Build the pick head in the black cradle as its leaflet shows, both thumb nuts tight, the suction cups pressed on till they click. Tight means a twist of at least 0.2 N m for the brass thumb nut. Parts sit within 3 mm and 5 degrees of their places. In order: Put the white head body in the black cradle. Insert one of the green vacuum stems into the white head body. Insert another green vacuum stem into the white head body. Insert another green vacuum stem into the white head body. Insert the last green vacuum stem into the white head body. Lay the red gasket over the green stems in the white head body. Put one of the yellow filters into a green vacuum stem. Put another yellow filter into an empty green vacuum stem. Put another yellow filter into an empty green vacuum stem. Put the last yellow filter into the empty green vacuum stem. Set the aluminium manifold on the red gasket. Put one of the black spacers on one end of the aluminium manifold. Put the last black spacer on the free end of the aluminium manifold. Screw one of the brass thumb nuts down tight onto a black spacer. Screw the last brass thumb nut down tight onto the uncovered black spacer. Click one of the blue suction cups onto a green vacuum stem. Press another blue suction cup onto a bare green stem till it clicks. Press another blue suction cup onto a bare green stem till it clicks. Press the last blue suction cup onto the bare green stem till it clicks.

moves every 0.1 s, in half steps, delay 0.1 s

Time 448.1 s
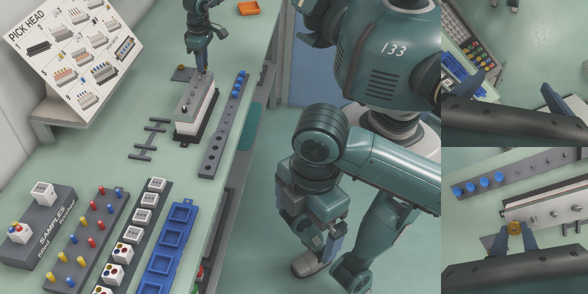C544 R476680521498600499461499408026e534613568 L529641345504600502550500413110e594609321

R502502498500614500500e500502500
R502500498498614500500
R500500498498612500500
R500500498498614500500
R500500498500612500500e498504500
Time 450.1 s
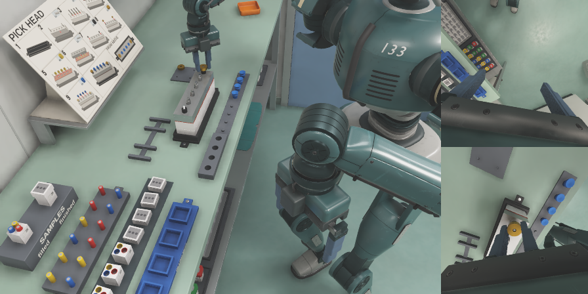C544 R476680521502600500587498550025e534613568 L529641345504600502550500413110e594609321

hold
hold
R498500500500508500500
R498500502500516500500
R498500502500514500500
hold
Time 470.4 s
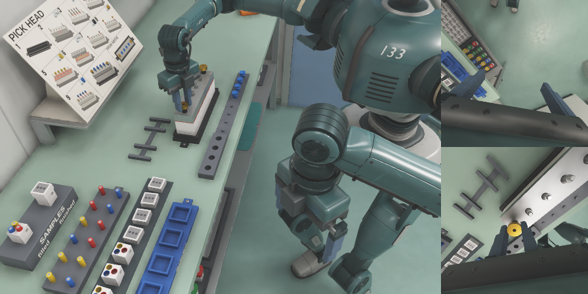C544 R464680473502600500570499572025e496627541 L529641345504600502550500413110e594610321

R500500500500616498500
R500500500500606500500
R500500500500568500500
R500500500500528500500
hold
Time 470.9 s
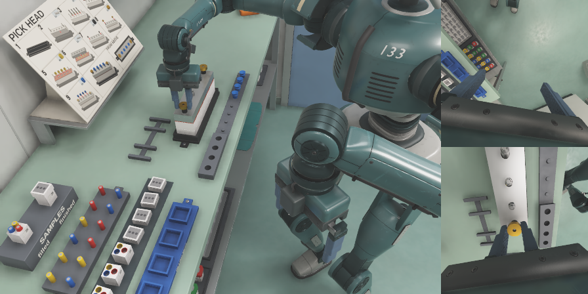C544 R464680473501600498599499487025e496627541 L529641345504600502550500413110e594609321

hold
R500500502500452500514
R500500502500406500509
R500500500500386500500
R500500498500388500500
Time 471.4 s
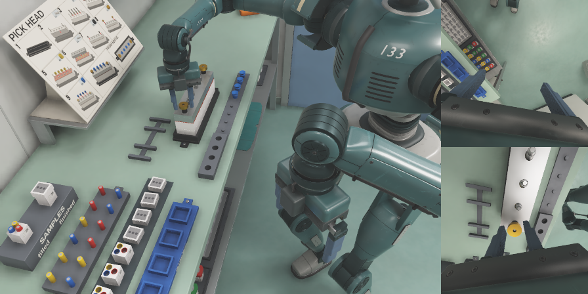C544 R464680473502600499598499520035e496627541 L529641345504600502550500413110e594609321

R500500498500386500500
R500500500500384500500e500492502
R500500500500384500500
R500498500498384502500
R500498500498386500500
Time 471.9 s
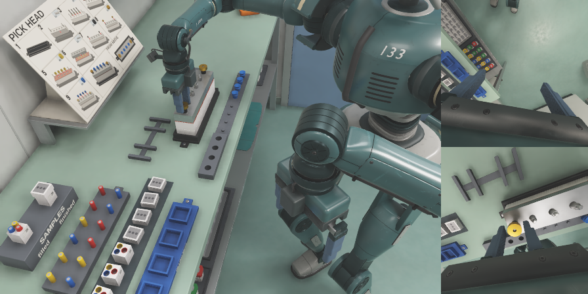C544 R464680473502600501523499597034e496626540 L529641345504600502550500413110e594610321

R500498502500388500500
R500500500500386500500
R502500498500386500500
R500500498500386500500
R500500500498386500500
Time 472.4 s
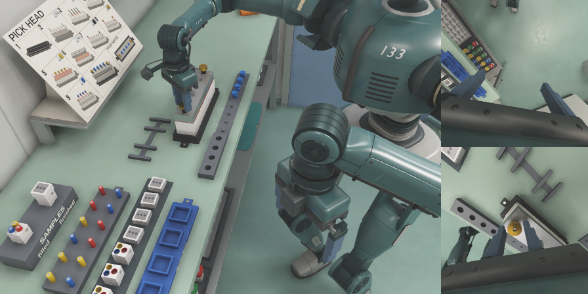C544 R464680473501600502428499569034e496626540 L529641345504600502550500413110e594610321

R500502500498386500500e502490504
R500500500500384502500
R500500500500386502500
R500500500500388500500
R498500500500386500500
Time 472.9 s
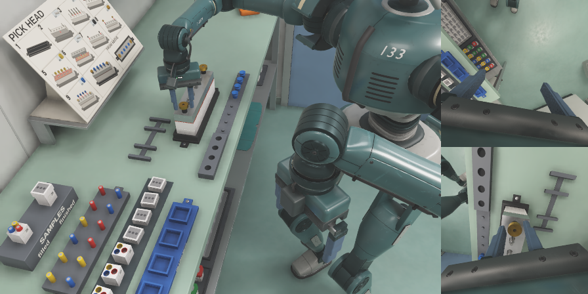C544 R464680473499600501404499472034e496625540 L529641345504600502550500413110e594610321

R498500500500386500500
R500500500500386500500
R500500502500386500500
R500500502500386500500
R500500500500386500500
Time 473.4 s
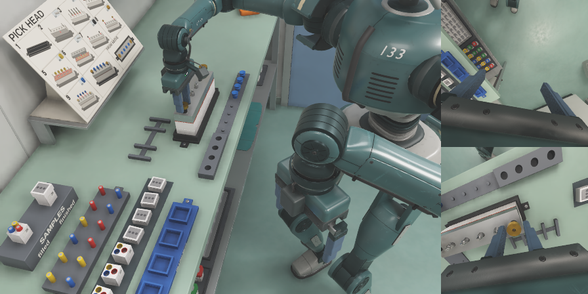C544 R463680473499600499475499403034e496626540 L529641345504600502550500413110e594610321

R500500500500386500500
R500500500500386500500e498494498
R500500500500386500500
R500500500500394500500
R500502500500434500500
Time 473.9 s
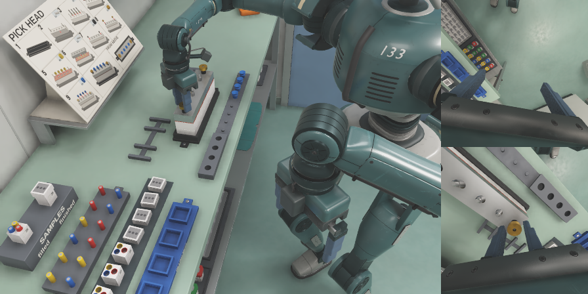C544 R464680473500600498571498429034e496625540 L529641345504600502550500413110e594610321

R500502500500480500478
R500502500500542500500
R500500500500588500500
R498500500500610500500
R500500500500614500500
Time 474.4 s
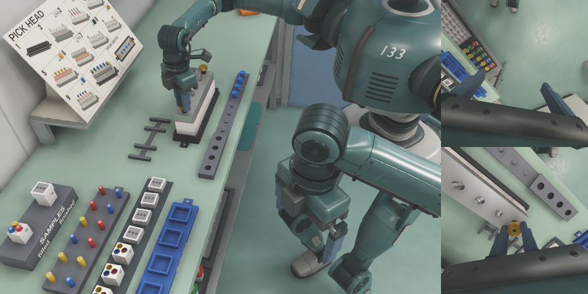C544 R464680473500600498554498416024e496626540 L529641345504600502550500413110e594610321

R500500500500614500500e500498500
R500500500500614500500
R498500500500614500500
R498500500500616498500
R498500500500614498500
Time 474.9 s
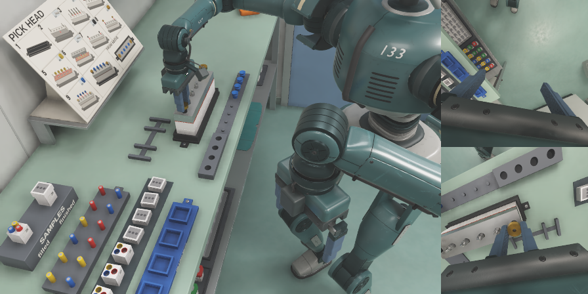C544 R463680473498600499455499411024e496626541 L529641345504600502550500413110e594610321

R498500500500616500500e498496498
R498500500500614500500
R498500500500614500500
R498500500502614500500
R498500500502614500500
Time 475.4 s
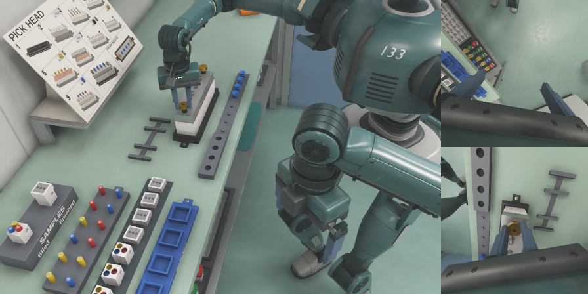C544 R464680473499600501400499495024e496626541 L529641345504600502550500413110e594610321

R498500498500612500500
R498500498500614500500
R500500498500614500500e498496498
R500500498500614500500
R500500498500614500500
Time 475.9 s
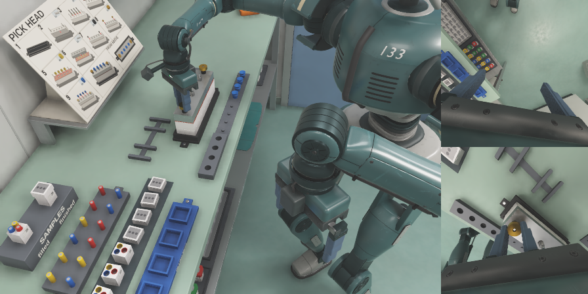C544 R464680473501600501445499583024e496626541 L529641345504600502550500413110e594610321

R500500498500614500500
R500500498500614500500
R500500500500614500500
R500500500500614498500
R498500500500612498500e498496498
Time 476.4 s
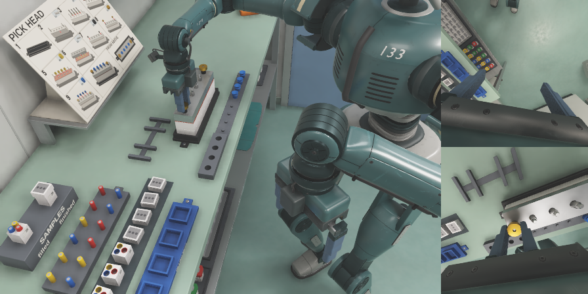C544 R464680473502600500544499590024e496627541 L529641345504600502550500413110e594610321

R498500500500614500500
R500500500500614500500
R500500500500616500500
R500500500500606498500
R500500500500568498500
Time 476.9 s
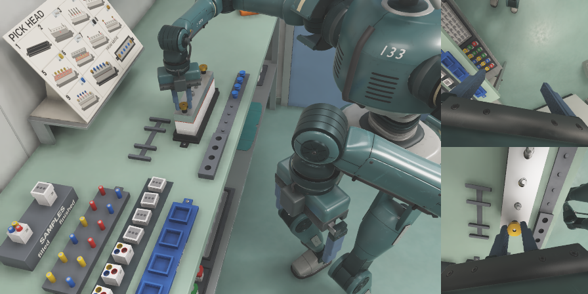C544 R464680473501600498600499508024e496627541 L529641345504600502550500413110e594610321

hold
R500500500500504500500
hold
hold
R500500500500454500514
R500500500500408500511
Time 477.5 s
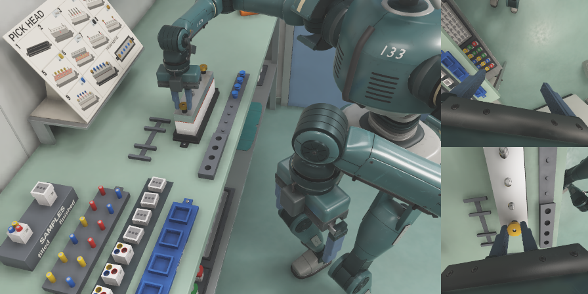C544 R464680473501600498599499487024e496627541 L529641345504600502550500413110e594610321

R500500500500388500500e498496498
R500500500500386500500
R500498500500384500500
R500498500500386500500
R498498500500386500500
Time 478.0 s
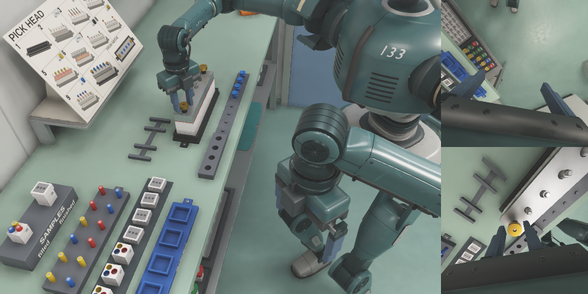C544 R464680473502600500575499566035e496627540 L529641345504600502550500413110e594610321

R498500500500388502500
R500500500498388502500e500492500
R500500500498386500500
R500500500500386500500
R500502500500384500500
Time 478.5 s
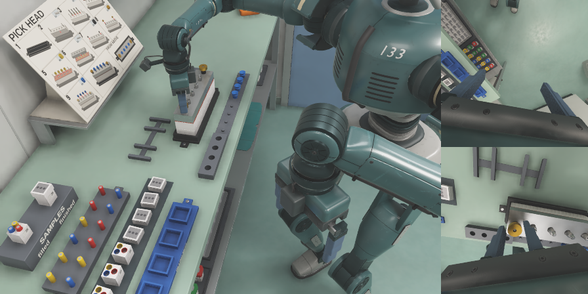C544 R463680473501600501472499596035e496626540 L529641345504600502550500413110e594610321

R500500500500384500500
R500500500500386500500
R500500500500386500500
R500500500498388500500
R500500500498386500500
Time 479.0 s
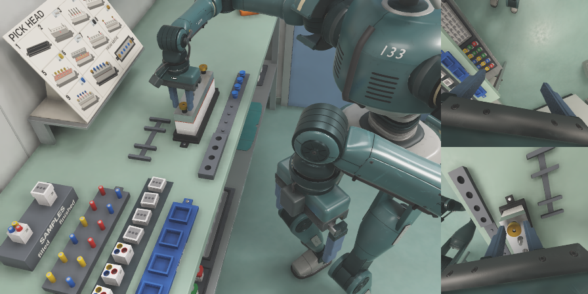C544 R463680473500600502403499524035e496627540 L529641345504600502550500413110e594610321

R502502500500386500500e500490502
R502500500500386502500
R500498500500388500500
R500500502500386500500
R500500502500386500500
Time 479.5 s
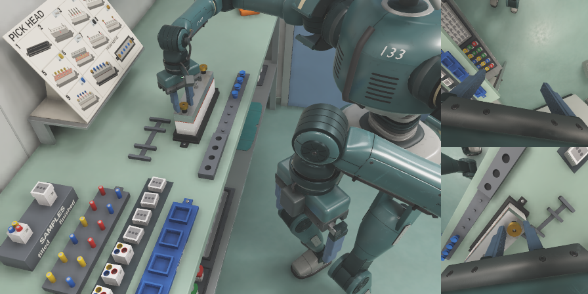C544 R464680473499600500430499428035e496625540 L529641345504600502550500413110e594610321

R500500500500386500500
R500500500500388500500
R498500500500386500500
R498500500500384500500
R500500500500386500500
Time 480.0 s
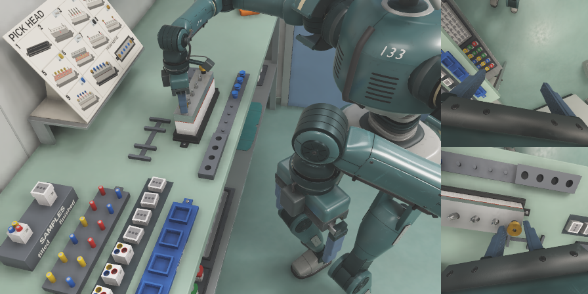C544 R463680473499600498526499404035e496626540 L529641345504600502550500413110e594610321

R502500500500400500478
R502500500500478500500
R500500500500564500500e498494498
R498500500500606500500
R498500500500614500500
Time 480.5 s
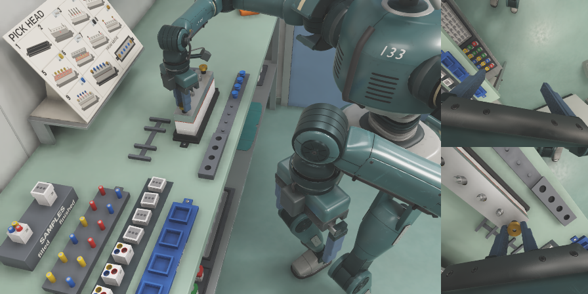C544 R464680473500600498562499421024e496626540 L529641345504600502550500413110e594610321

R500500500500614500500
R500500500500614500500
R500498500500614500500
R500498500500614500500
R500500500500614500500e500496500
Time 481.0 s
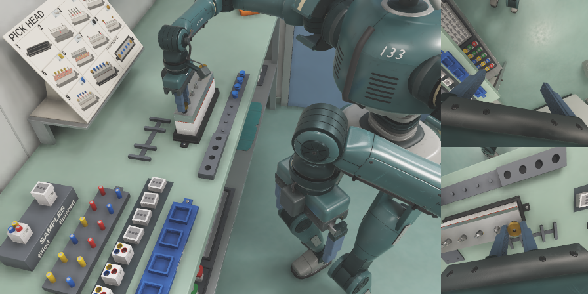C544 R464680473499600499463499407024e496626541 L529641345504600502550500413110e594610321

R498500500500612500500
R500500500500614498500
R500500500500614498500
R500500500500614500500
R498500500500614500500
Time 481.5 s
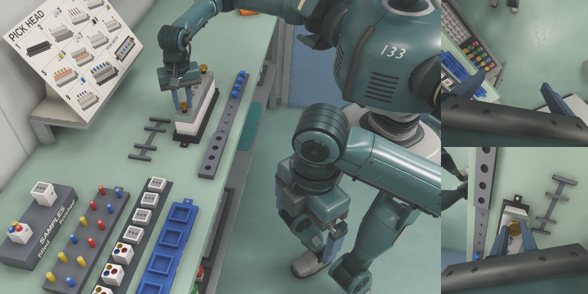C544 R464680473499600501401499484024e496626541 L529641345504600502550500413110e594609321

R498500500500612498500
R498500500500616498500e498498498
R498498500500614500500
R498498500500614500500
R498498500500614500500
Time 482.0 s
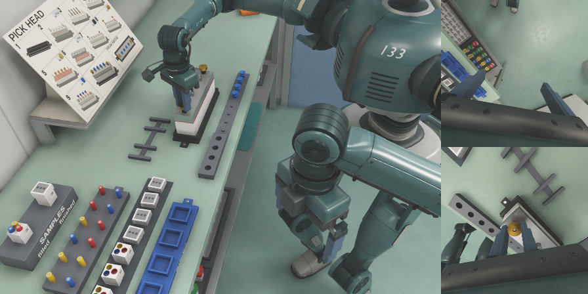C544 R464680473501600501429499571024e496626541 L529641345504600502550500413110e594610321

R498498500500612500500
R498498500500614500500e498496498
R498498500502614500500
R498498500500614498500
R498498500500614498500
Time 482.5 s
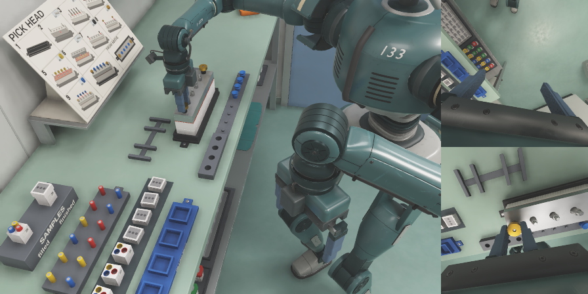C544 R464680473502600500535499594024e496626541 L529641345504600502550500413110e594610321

R500498500502614500500
R500498500502614500500
R498498500500614500500
R498498498500608500500e498496498
R498498498500570500500
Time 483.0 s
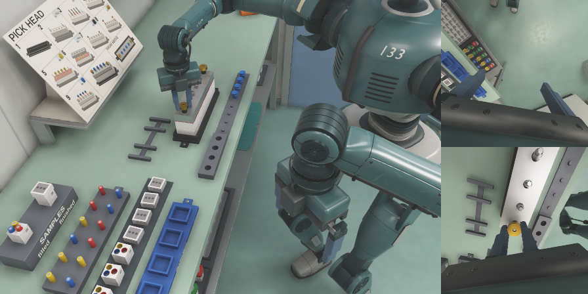C544 R464680473502600499598499518024e496627541 L529641345504600502550500413110e594610321

R498498498500526500500
hold
hold
R500498500500454500514
R500498500500406500511
